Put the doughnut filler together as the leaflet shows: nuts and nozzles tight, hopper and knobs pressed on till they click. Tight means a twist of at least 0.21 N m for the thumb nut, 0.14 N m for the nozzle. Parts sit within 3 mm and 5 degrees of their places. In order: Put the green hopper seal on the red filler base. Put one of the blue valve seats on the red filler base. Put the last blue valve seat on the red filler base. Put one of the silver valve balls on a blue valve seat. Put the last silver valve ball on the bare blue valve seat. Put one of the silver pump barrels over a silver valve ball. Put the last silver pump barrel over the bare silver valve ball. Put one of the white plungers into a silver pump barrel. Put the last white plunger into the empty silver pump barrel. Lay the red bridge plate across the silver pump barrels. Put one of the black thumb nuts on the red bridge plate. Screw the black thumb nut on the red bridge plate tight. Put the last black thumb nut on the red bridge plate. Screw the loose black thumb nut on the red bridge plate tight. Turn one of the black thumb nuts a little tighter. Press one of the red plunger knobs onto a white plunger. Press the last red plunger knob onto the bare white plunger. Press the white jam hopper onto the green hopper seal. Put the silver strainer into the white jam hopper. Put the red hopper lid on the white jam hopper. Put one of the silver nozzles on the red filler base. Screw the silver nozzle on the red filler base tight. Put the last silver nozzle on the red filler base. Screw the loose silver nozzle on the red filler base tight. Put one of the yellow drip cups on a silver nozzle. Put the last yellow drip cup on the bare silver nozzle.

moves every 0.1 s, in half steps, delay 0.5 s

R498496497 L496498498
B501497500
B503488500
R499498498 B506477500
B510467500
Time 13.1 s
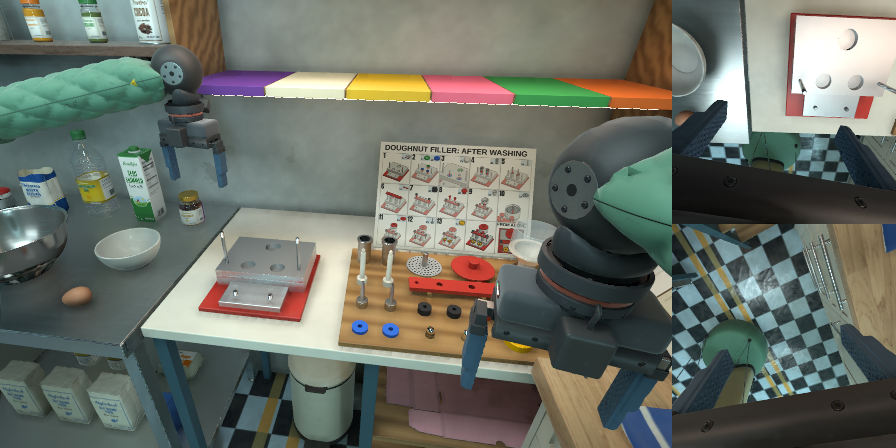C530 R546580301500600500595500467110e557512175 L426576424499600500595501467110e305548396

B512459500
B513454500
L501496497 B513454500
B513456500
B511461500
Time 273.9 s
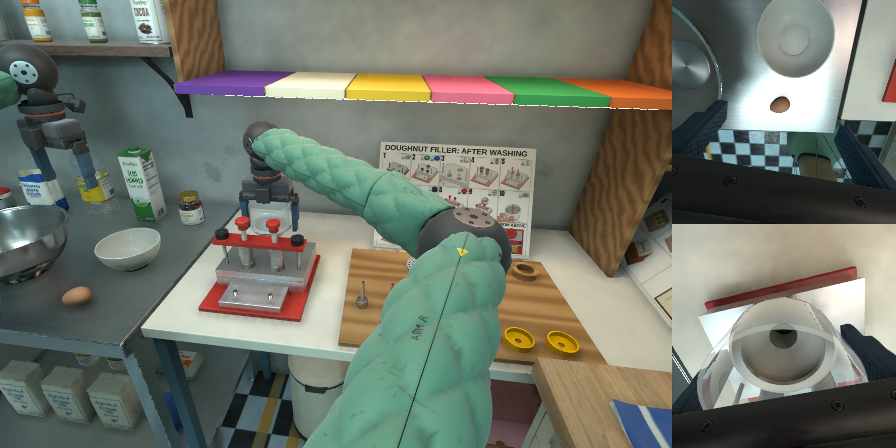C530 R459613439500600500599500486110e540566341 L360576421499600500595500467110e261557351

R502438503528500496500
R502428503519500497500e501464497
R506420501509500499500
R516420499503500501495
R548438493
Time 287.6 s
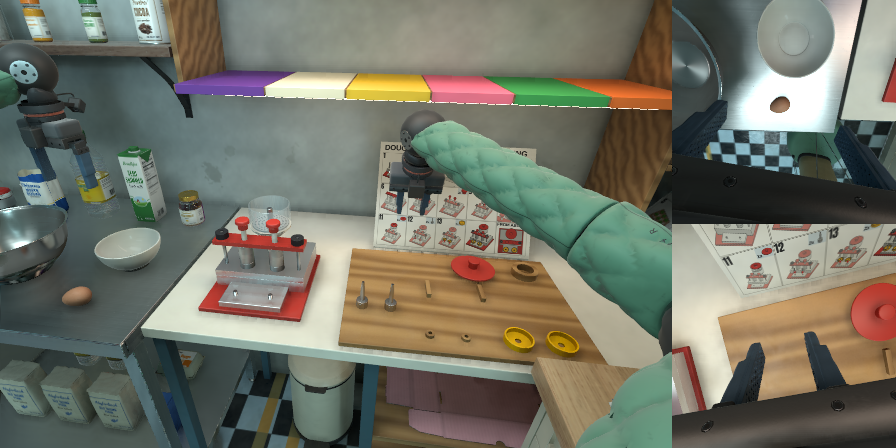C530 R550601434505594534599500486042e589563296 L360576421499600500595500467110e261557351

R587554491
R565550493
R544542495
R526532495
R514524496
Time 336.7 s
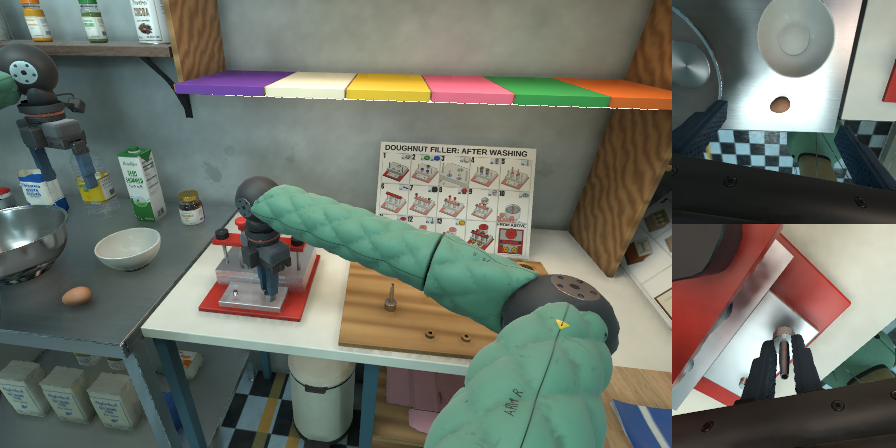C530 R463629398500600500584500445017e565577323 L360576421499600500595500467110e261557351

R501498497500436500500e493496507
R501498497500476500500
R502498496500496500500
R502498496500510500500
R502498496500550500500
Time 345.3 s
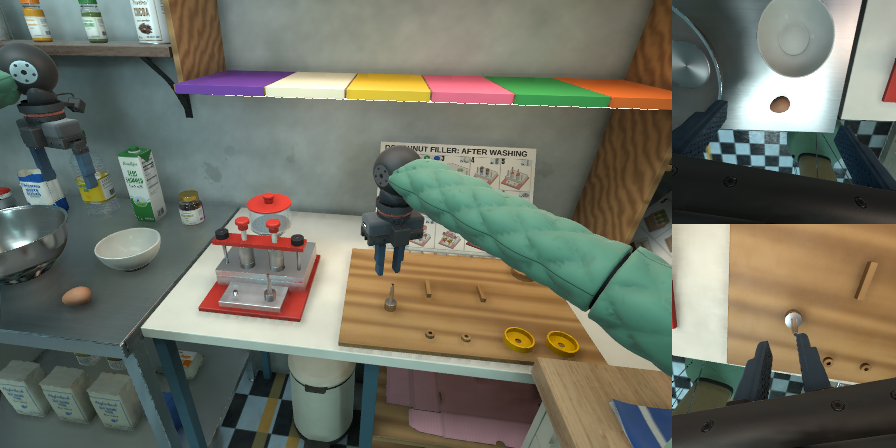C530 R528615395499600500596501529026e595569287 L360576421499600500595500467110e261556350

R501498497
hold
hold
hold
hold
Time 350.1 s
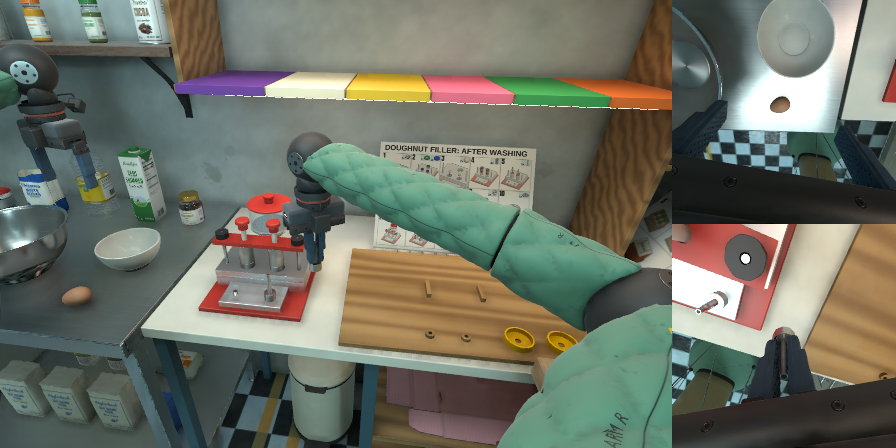C530 R483607398500600500589500545009e576566313 L360576421499600500595501467110e261556351

R406534502500492500500e427522553
R439544502501494502500e451526534 Le504498507
R469546501e473526518
R492546498
R499526498
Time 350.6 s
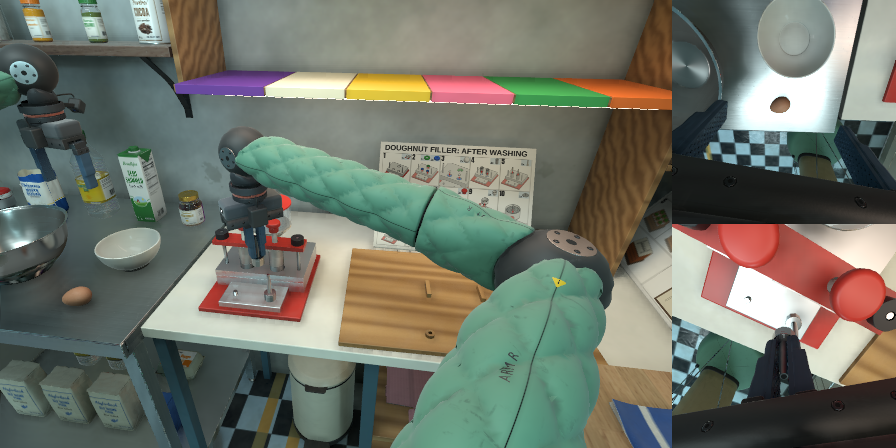C530 R453608400500600500584500554009e557566330 L360576421499600500595500467110e261557351

R501512497
hold
hold
hold
R501504497
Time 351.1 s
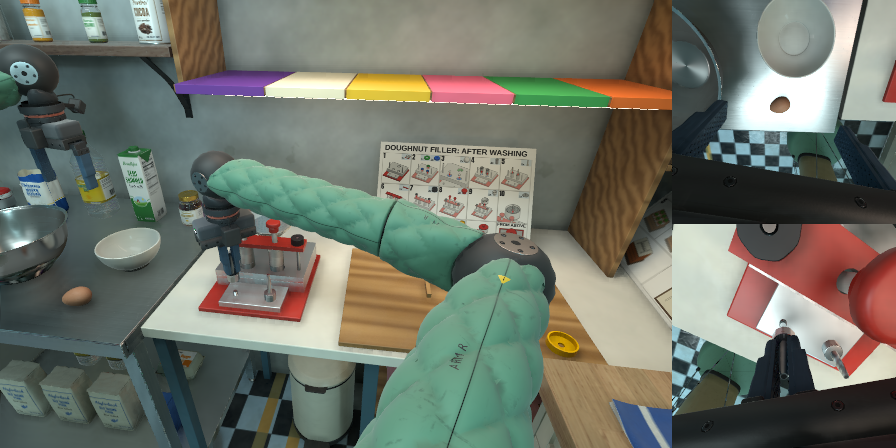C530 R444619401500600500583500556009e552571334 L360576421499600500595501467110e261556351

R501510497
R501520497
R501524497
R501520497
R502510499
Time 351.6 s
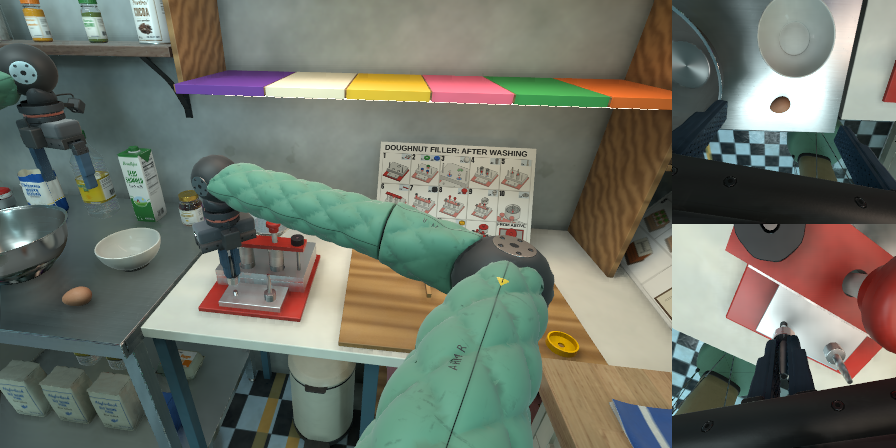C530 R444620401500600500583500556009e551572334 L360576421499600500595500467110e261556351

R503506498
R502504496
hold
R501500497
hold
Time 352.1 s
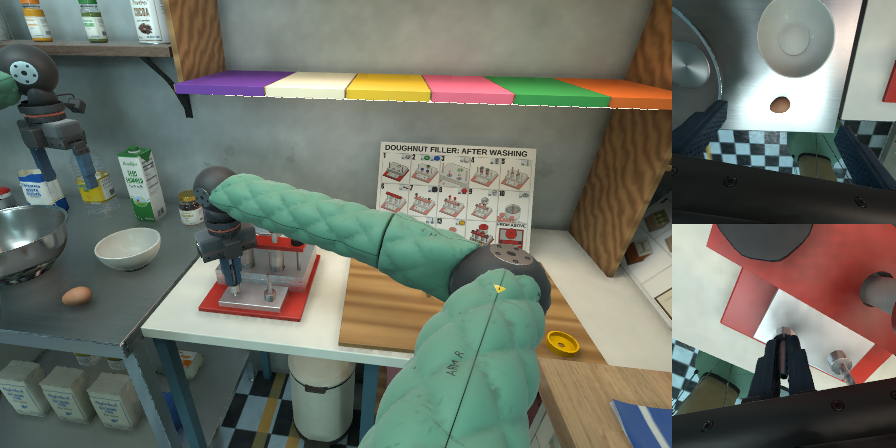C530 R444626401500600500583500556009e551575334 L360576421499600500595500467110e261556351

hold
R502498496
R502500496
R501502497
R501506497500506500500
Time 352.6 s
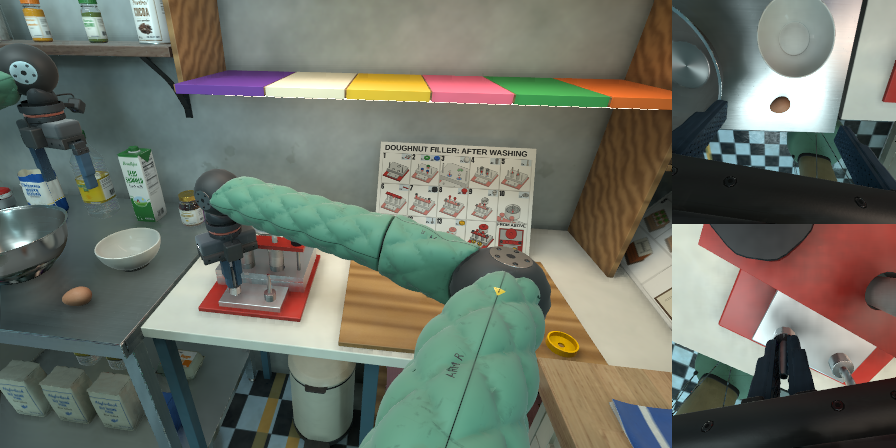C530 R444627401500600500583500556009e551576333 L360576421499600500595500467110e261557351

R502504499500544500500
R502500499500588500500e491512504
R503500498500612500500
R503500498500616500500
R503500498500618500500e489520505
R503500498500618500500
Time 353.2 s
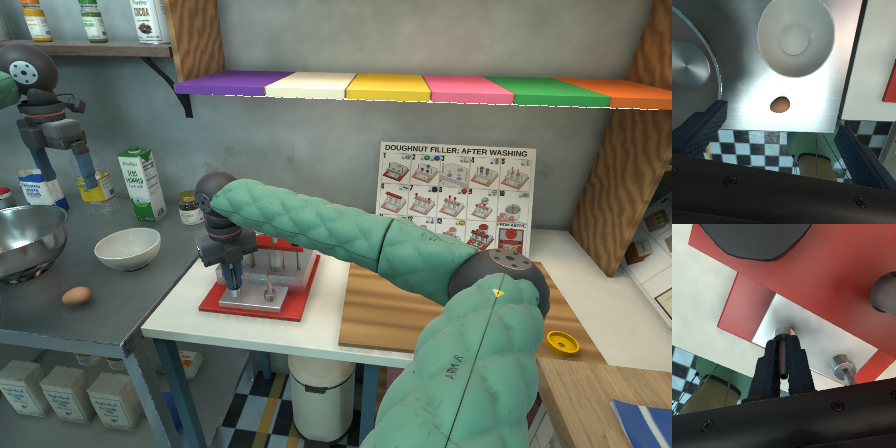C530 R444628401500600500588500547009e551577333 L360576421499600500595500467110e261556351

R502500499500618500500
R502500499500610500500e489516505
R502500499500572500500
R503500498500528500500
hold
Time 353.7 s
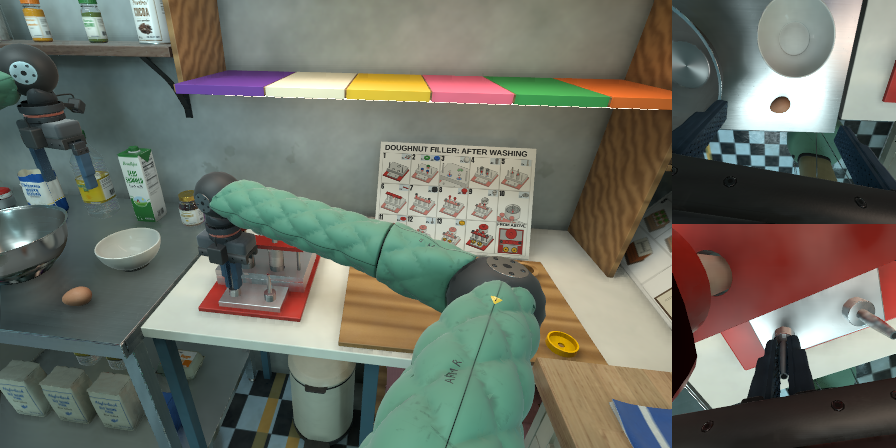C530 R444628401500600500587500451009e551580333 L360576421499600500595500467110e261556351

hold
R503498498500500500514
R503498498500492500508
R503498498500454500500
R501496497500410500500
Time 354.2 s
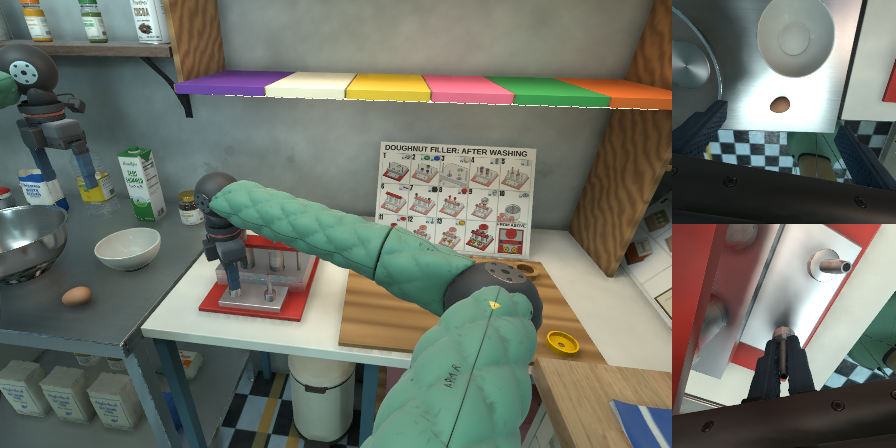C530 R444628401500600500550500414009e550582333 L360576421499600500595500467110e261556351

R499494496500386500500e494488506
R499496496500382500500
R501496497500382500500
R502498499500382500500e493494504
R502496499500382500500
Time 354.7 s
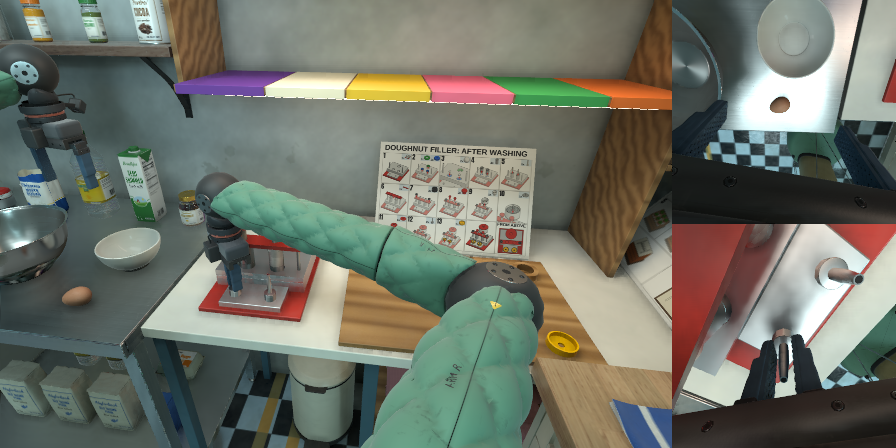C530 R444628401500600500574500433017e551581333 L360576421499600500595501467110e261556351

R501496497500390500483e492492505
R501498497500430500500
R501496497500472500500
hold
R503498498500508500500
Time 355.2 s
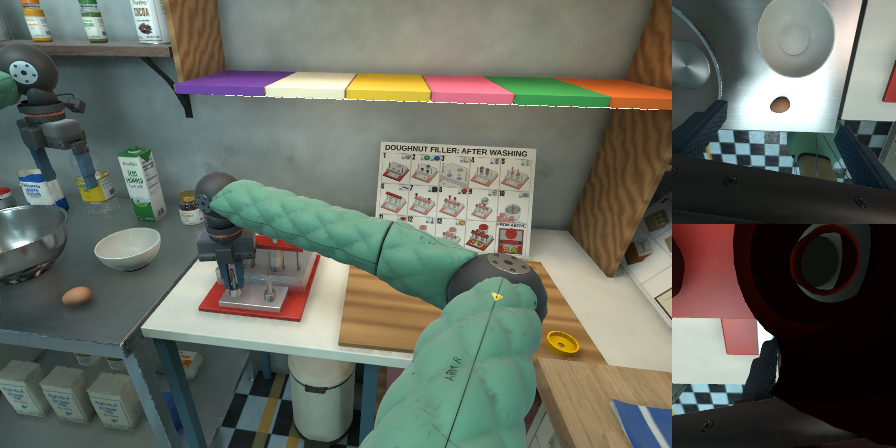C530 R444628401500600500595500531017e551577333 L360576421499600500595500467110e261555351

R503498498500548500500
R502498499500590500500e492510505
R502498499500614500500
R502498499500618500500
R503498498500618500500e492516503
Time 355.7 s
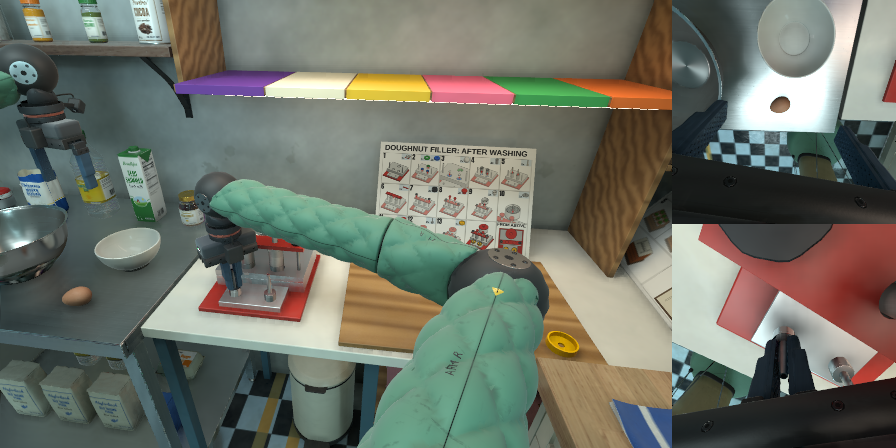C530 R444628401500600500582500558009e551577333 L360576421499600500595500467110e261555351

R503498498500618500500
R503498498500620500500
R503498498500614500514
R503498498500574500508
hold
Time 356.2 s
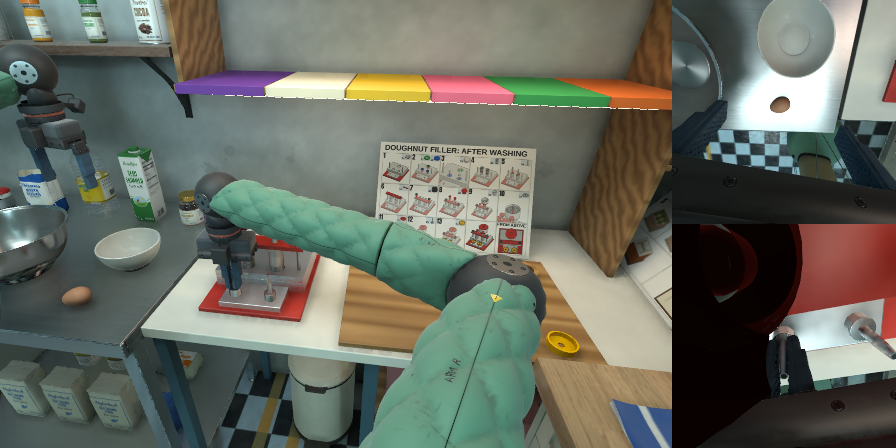C530 R444628401500600500596500471009e551579333 L360576421499600500595500467110e261556351

hold
R501496497500494500500
R499496498500456500500e493490507
R499496498500412500500
R501496497500386500500
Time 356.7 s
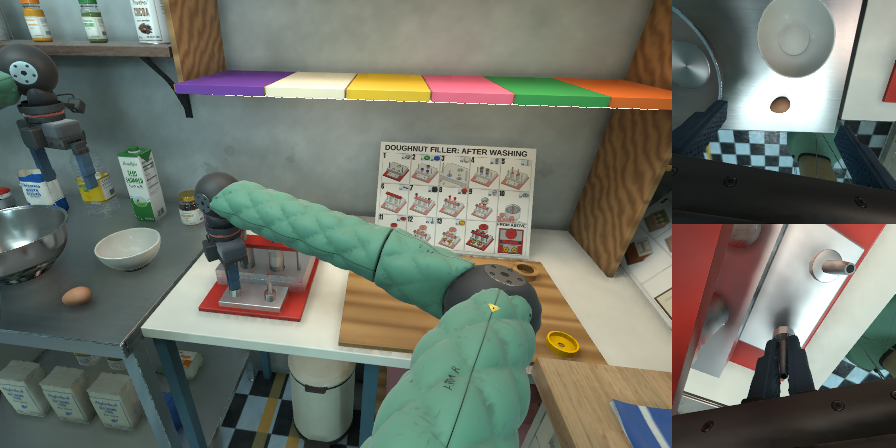C530 R444628401500600500551500414017e551583333 L360576421499600500595500467110e261556351

R502496496500382500500e493492504
R502498496501382502500
R501498497501384502500e494486506
R501500497500382500500
R502494499502388499483
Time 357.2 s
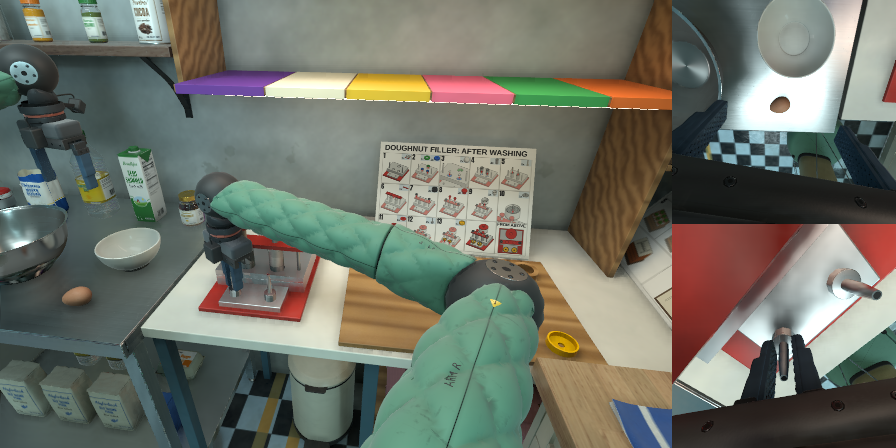C530 R444628401500600500587500450017e551580333 L360576421499600500595500467110e261556351

R501494497500428500500
R502496496500470500500
hold
hold
hold
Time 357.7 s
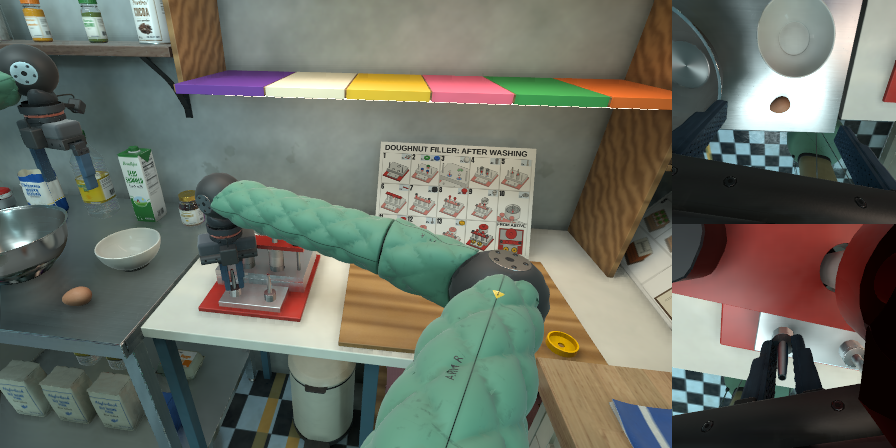C530 R444628401500600500588500548017e551577333 L360576421499600500595500467110e261556351

R503498498500508500500
R503498498500548500500
R503498498500590500500e491512504
R503498498500614500500
R503498498500620500500
R503498498500620500500e489520505
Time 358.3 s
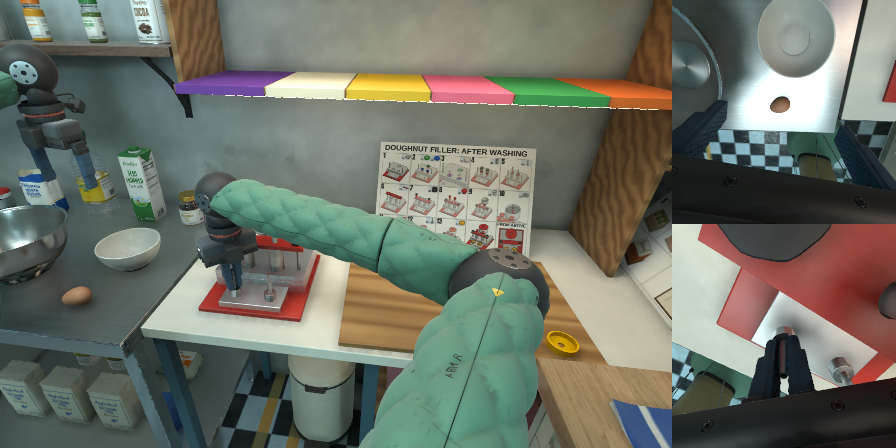C530 R444628401500600500581500558009e551577333 L360576421499600500595500467110e261556351

R503498498500620500500
R503498498500622500500e491518504
R503498498500612500500
R503498498500574500500
hold
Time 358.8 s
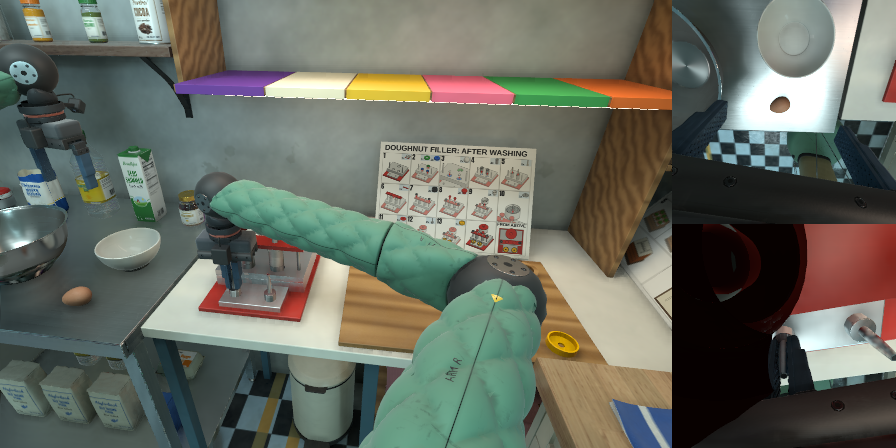C530 R444628401500600500596500471009e551580333 L360576421499600500595500467110e261556351

hold
hold
R501496497500500500500
hold
hold
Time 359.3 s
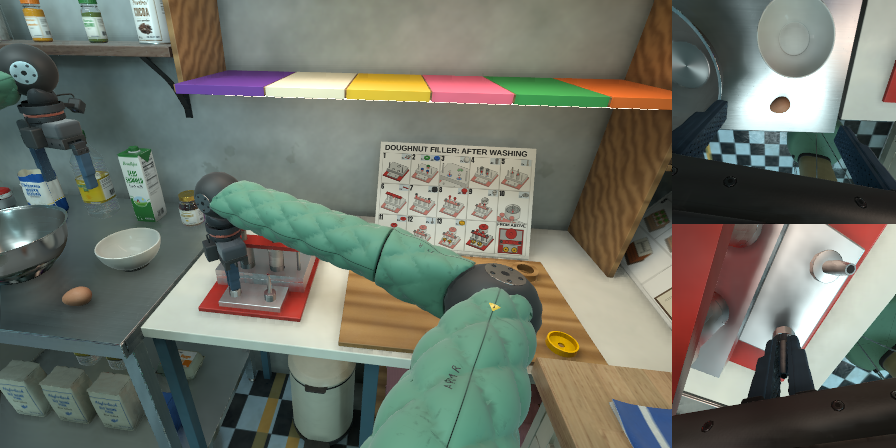C530 R444628401500600500551500414009e550582333 L360576421499600500595500467110e261556351

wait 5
R501496497500500500515
R501496497500500500508
hold
hold
R501498497500490500500
R503498498500452500500
R503498498500410500500
R503498498500388500500e496486505
